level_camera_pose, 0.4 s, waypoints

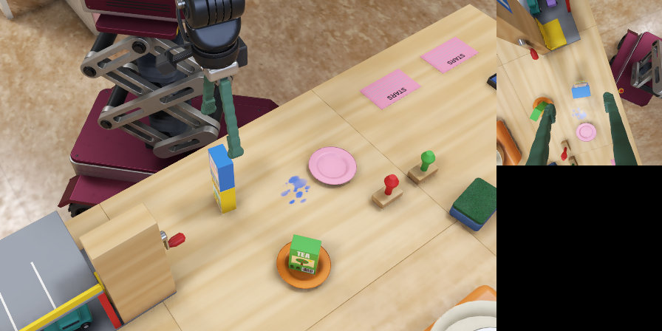R -59 700 619, 0 100 -2, -44 2 90, 96. Camera 925, -2 79 61, 100 2 0
R485675405500600498456502590096

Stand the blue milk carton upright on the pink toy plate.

R484685406500600499459501591096
